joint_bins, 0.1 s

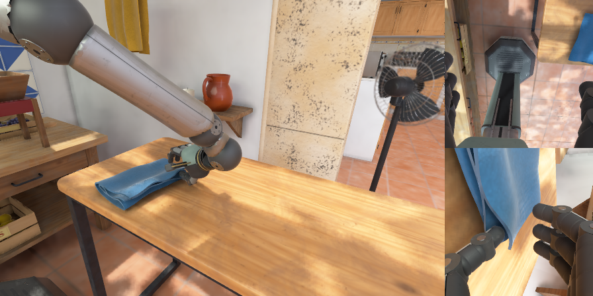R joints 53 63 -100 42 -14 77 35, 502 -503 822, 30 82 -49, 16 46 87, 29, tips 0 -25 145, 23 23 147, 0 22 146, -23 23 147. L joints 151 -8 -122 75 -69 68 -102, 482 -64 1307, 0 0 -100, 0 -100 0, 126, tips 0 76 145, 23 -74 147, 0 -74 147, -23 -74 147. Torso joints 776. Camera 18 -933 1154, 79 47 -39, 52 -86 2

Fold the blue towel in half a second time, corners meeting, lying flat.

127 131 130 135 127 124 128 59 128 128 128 128 128 128 128 128 128 128 128 128 128 128 128 128 128 128 128 255 128 128 128 128 128 128 128 128 128 128 128 128 128
